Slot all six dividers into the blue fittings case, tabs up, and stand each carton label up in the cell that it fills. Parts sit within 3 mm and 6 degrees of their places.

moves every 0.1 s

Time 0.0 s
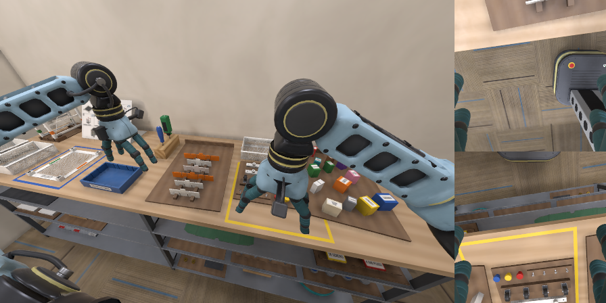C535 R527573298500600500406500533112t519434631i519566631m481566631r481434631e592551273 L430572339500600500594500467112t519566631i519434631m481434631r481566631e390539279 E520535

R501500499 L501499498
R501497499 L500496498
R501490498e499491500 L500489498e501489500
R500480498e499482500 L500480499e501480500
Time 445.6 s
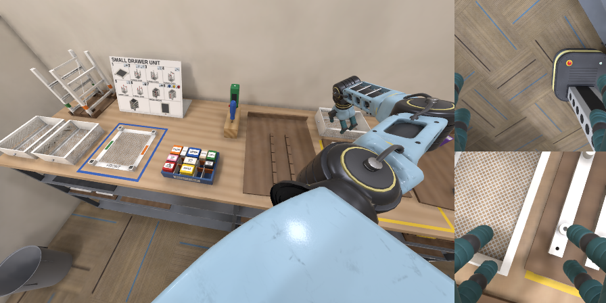C553 R639626387547588508518500402063t519460631i519539631m481540631r481460631e603555309 L370564220500600500574500567112t519566631i519434631m481434631r481566631e404532155 E459553

hold
R500499499
hold
B499499500
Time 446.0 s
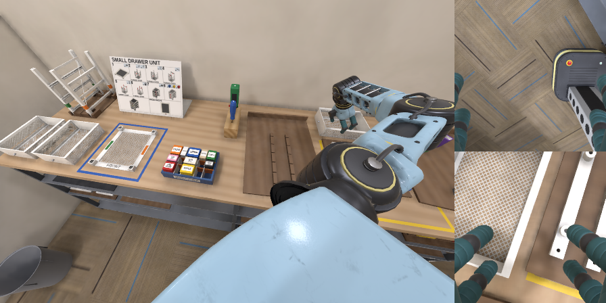C553 R640625387548587509518500402063t519460631i519539631m481540631r481460631e603555310 L370564220500600500574500567112t519566631i519434631m481434631r481566631e404532155 E459553

B495496500
B488490500
B480484500
B473479500
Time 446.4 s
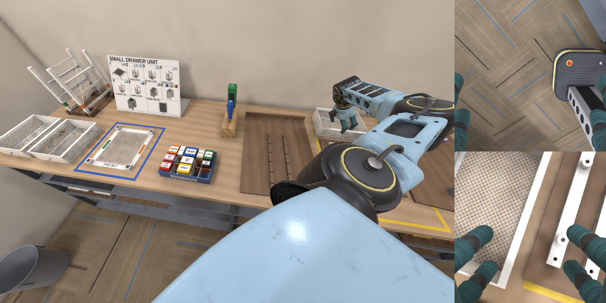C553 R641625387548587509518500402063t519460631i519539631m481540631r481460631e605555309 L371565220501600500574499567112t519566631i519434631m481434631r481566631e405532155 E459553

B468474501
B462469501
B457465500
B453463500
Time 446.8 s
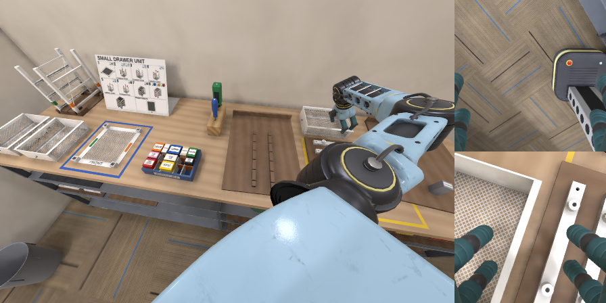C553 R640625387548587509518500402063t519460631i519539631m481540631r481460631e603555309 L370565220500600500574500567112t519566631i519434631m481434631r481566631e404532155 E459553

B450460501
B448458501
B446456500
B445456500
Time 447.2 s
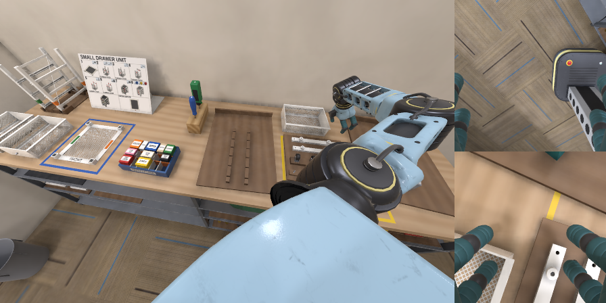C553 R640625387548587509518500402063t519460631i519539631m481540631r481460631e607555309 L370564220500600500574500567112t519566631i519434631m481434631r481566631e408532155 E459553

B445456501
B447457501
B449458500
B452461500
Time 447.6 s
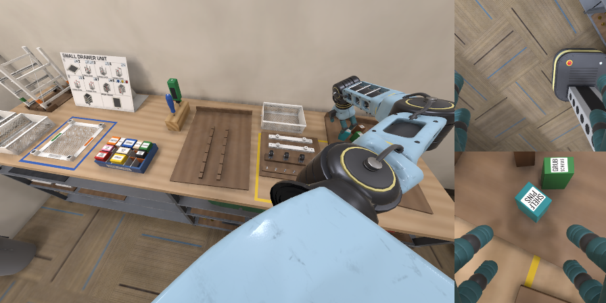C553 R640625387548587509518500402063t519460631i519539631m481540631r481460631e602555310 L370564220500600500574500567112t519566631i519434631m481434631r481566631e403532156 E459553

B455464501
B460468501
B465472500
B471477500
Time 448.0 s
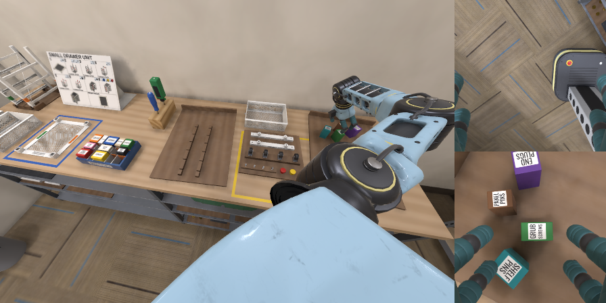C553 R639626387548587509518500402063t519460631i519539631m481540631r481460631e604555309 L370564220500600500574500567112t519566631i519434631m481434631r481566631e405532155 E458553

B478482500
B485488500
B492493500
hold
